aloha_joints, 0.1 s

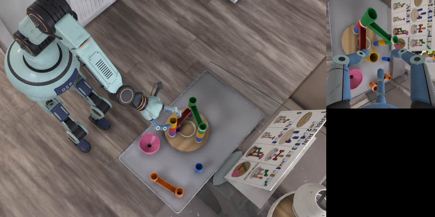R joints 0 19 113 93 23 -58, 576 96 987, 60 38 -70, 77 -53 36, 58, tips 0 -37 147, 32 18 147, -32 19 147. Torso joints 252. Camera 863 -337 2277, -24 31 -92, 79 61 1
[0.002, 0.334, 1.967, 1.619, 0.396, -1.007, 0.41, 0.000, -0.037, 0.147, 0.032, 0.018, 0.147, -0.032, 0.019, 0.147, 0.252]

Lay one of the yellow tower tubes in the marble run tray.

[-0.010, 0.389, 1.943, 1.698, 0.391, -1.085, 0.40, 0.000, -0.034, 0.147, 0.029, 0.017, 0.147, -0.030, 0.017, 0.147, 0.252]
